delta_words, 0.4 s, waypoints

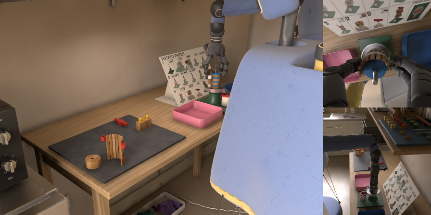R 295 466 1668, 1 100 0, 84 -1 55, 81, tips 0 -52 176, 15 50 178, -15 53 178. Base. Camera 645, 0 37 93, 100 0 0

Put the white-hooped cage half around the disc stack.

R right 1 down 6 tipaway 0 close 14t500506499i500498500m500494500 B500500500
